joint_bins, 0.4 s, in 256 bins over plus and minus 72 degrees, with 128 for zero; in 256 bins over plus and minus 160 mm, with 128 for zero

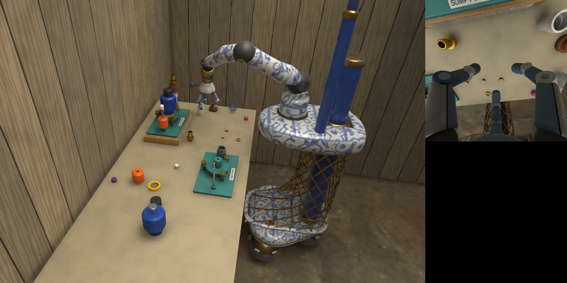R joints -27 57 -59 100 57 59 77, 527 -108 161, 0 0 -100, -66 -75 0, 64, tips 0 -40 146, 35 20 147, -35 20 146. Torso joints 594. Base. Camera 293 1491 1042, 10 -81 -57, -99 -14 3

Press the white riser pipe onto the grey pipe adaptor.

160 139 134 91 121 141 112 115 128 128 128 128 128 128 128 128 128 128 128 128 128
